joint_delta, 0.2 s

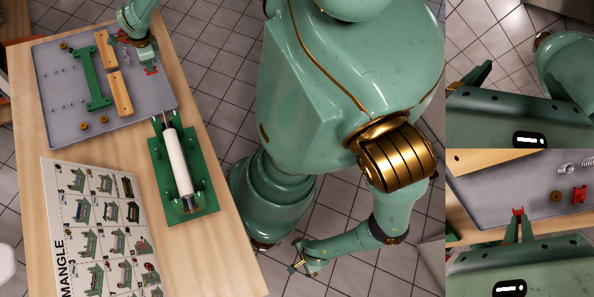R joints 65 74 -79 109 103 -90 61, 391 -395 939, 0 0 -100, 3 -100 0, 9. L joints -18 21 -19 55 30 -33 14, 75 344 521, 1 0 -100, 0 -100 0, 110. Torso joints 397. Base. Camera 402 331 1765, -15 -39 -91, -94 35 1

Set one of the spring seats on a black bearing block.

R503499501500505494502497 B500500500
